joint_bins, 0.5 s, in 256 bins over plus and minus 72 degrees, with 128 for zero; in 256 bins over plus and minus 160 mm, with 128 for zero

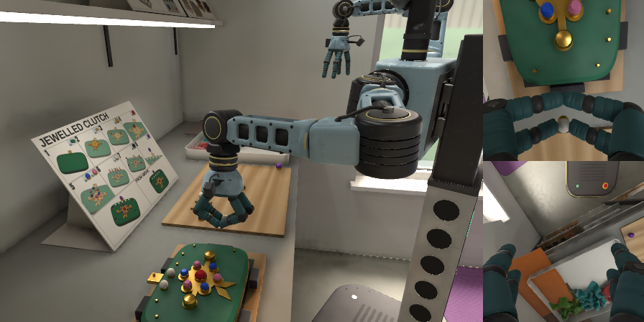R joints -1 141 24 114 -36 85 123, 365 -248 327, 0 0 -100, 0 100 0, 112, tips 19 -66 131, 19 66 131, -19 66 131, -19 -66 131. L joints 94 119 -99 120 -101 90 23, 252 541 79, -6 12 -99, 93 38 -1, 0, tips 19 6 108, 19 -7 108, -19 -13 109, -19 13 109. Torso joints 624. Base. Camera -167 1001 476, 58 -73 -36, -78 -62 0

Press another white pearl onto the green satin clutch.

128 128 128 129 128 127 128 255 128 128 128 128 128 128 128 128 128 128 128 128 131 126 131 98 129 126 85 0 128 128 128 128 128 128 128 128 128 128 128 128 130 128 128 128
